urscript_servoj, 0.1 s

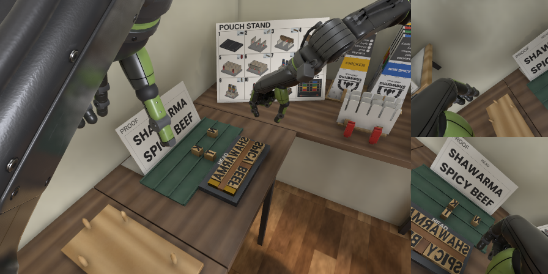R joints 123 72 -122 139 60 -69 73, 391 -249 152, 0 0 -100, 100 0 0, 24, tips 15 19 124, 15 74 125, 7 43 74, -10 41 66, -21 39 60. L joints 98 32 -56 110 72 -114 67, 448 116 352, 0 0 -100, -100 0 0, 96, tips 15 12 123, 21 -106 124, 4 -106 125, -13 -107 122, -28 -104 102. Torso joints 354. Base. Camera 240 256 514, 44 -63 -64, -85 -52 -7
servoj([2.1390, 1.2649, -2.1236, 2.4321, 1.0556, -1.1956, 1.2727]) # right
rq_move(190) # right
set_thumb([0.015, 0.019, 0.124]) # right
set_index([0.015, 0.074, 0.125]) # right
set_middle([0.007, 0.043, 0.074]) # right
set_ring([-0.010, 0.041, 0.066]) # right
set_little([-0.021, 0.039, 0.060]) # right
servoj([1.7148, 0.5552, -0.9698, 1.9255, 1.2553, -1.9953, 1.1725]) # left
rq_move(0) # left
set_thumb([0.015, 0.012, 0.123]) # left
set_index([0.021, -0.106, 0.124]) # left
set_middle([0.004, -0.106, 0.125]) # left
set_ring([-0.013, -0.107, 0.122]) # left
set_little([-0.028, -0.104, 0.102]) # left
set_torso([0.354])
set_base([0.000, 0.000, 0.0000])

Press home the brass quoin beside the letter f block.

servoj([2.1377, 1.2611, -2.1230, 2.4343, 1.0532, -1.1976, 1.2794]) # right
rq_move(189) # right
set_index([0.015, 0.075, 0.126]) # right
set_ring([-0.010, 0.041, 0.065]) # right
set_little([-0.021, 0.039, 0.059]) # right
servoj([1.7148, 0.5554, -0.9697, 1.9265, 1.2553, -1.9955, 1.1730]) # left
set_base([0.000, 0.000, 0.0002])
